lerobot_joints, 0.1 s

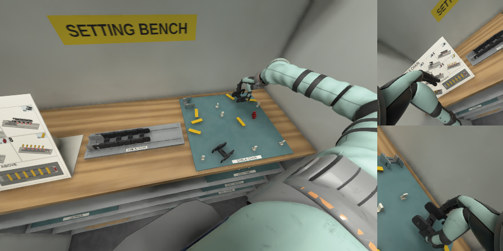R joints 4 87 -6 92 92 -54 30, 456 -556 102, 0 0 -100, 99 -14 0, 50, tips 13 8 105, 17 71 105, 3 71 105. L joints -19 90 50 142 114 -97 78, 323 339 265, -1 1 -100, -100 -1 1, 81, tips 13 10 103, 18 -89 104, 3 -90 105. Torso joints 279. Base. Head -29 47. Camera 106 -39 541, 53 -33 -78, -48 -87 4
{"right_j1.pos": 3.5, "right_j2.pos": 87.3, "right_j3.pos": -5.9, "right_j4.pos": 91.8, "right_j5.pos": 91.5, "right_j6.pos": -53.9, "right_j7.pos": 30.1, "right_grip.pos": 63, "right_thumb_x.pos": 12.7, "right_thumb_y.pos": 7.9, "right_thumb_z.pos": 104.6, "right_index_x.pos": 16.8, "right_index_y.pos": 70.8, "right_index_z.pos": 105.2, "right_middle_x.pos": 3.2, "right_middle_y.pos": 71.2, "right_middle_z.pos": 105.1, "left_j1.pos": -18.7, "left_j2.pos": 90.1, "left_j3.pos": 49.5, "left_j4.pos": 141.7, "left_j5.pos": 113.9, "left_j6.pos": -97.0, "left_j7.pos": 78.2, "left_grip.pos": 100, "left_thumb_x.pos": 12.7, "left_thumb_y.pos": 10.3, "left_thumb_z.pos": 103.3, "left_index_x.pos": 17.8, "left_index_y.pos": -89.0, "left_index_z.pos": 104.3, "left_middle_x.pos": 3.5, "left_middle_y.pos": -89.5, "left_middle_z.pos": 105.2, "t1.pos": 278.9, "forward.pos": 0.0, "left.pos": 0.0, "turn_left.pos": 0.0, "pan.pos": -29.0, "tilt.pos": 47.1}

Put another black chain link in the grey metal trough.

{"right_j1.pos": -1.0, "right_j2.pos": 87.4, "right_j3.pos": -0.2, "right_j4.pos": 98.2, "right_j5.pos": 102.1, "right_j6.pos": -55.2, "right_j7.pos": 13.0, "right_grip.pos": 45, "right_thumb_x.pos": 15.1, "right_thumb_y.pos": 41.8, "right_thumb_z.pos": 96.2, "right_index_x.pos": 16.6, "right_index_y.pos": 47.3, "right_index_z.pos": 100.5, "right_middle_x.pos": 3.7, "right_middle_y.pos": 58.9, "right_middle_z.pos": 102.5, "left_j1.pos": -18.8, "left_j2.pos": 90.1, "left_j3.pos": 48.8, "left_j4.pos": 141.8, "left_j5.pos": 113.1, "left_j6.pos": -96.4, "left_j7.pos": 78.1, "left_grip.pos": 100, "left_thumb_x.pos": 12.7, "left_thumb_y.pos": 10.3, "left_thumb_z.pos": 103.3, "left_index_x.pos": 17.8, "left_index_y.pos": -89.0, "left_index_z.pos": 104.3, "left_middle_x.pos": 3.5, "left_middle_y.pos": -89.5, "left_middle_z.pos": 105.2, "t1.pos": 281.5, "forward.pos": 0.0, "left.pos": 0.0, "turn_left.pos": 0.0, "pan.pos": -28.9, "tilt.pos": 47.1}
